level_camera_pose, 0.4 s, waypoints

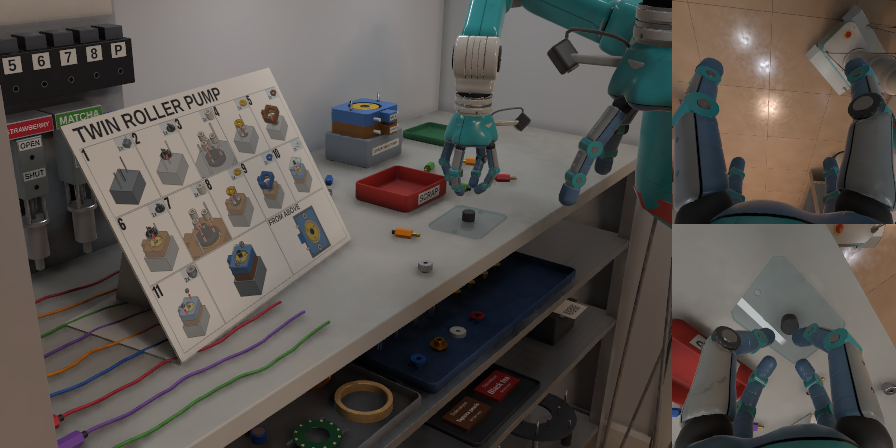R 225 418 1215, 0 100 1, -58 1 -81, 33, tips 0 -21 122, 19 0 122, 0 25 122, -20 0 121. L 274 218 630, 0 100 0, -19 0 98, 126, tips 0 73 123, 73 0 123, 0 -73 123, -73 0 123. Base. Camera 484, 0 37 93, 100 -1 0
R556604554500600501442501419033t500500500i500500500m500500500r500500500 L568555407500600500481500598126t500500500i500500500m500500500r500500500 B500500500

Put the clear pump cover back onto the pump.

R557607552500600500442500419035t500496501i505500501m500498501r495500501 L568555408500600500481500598126
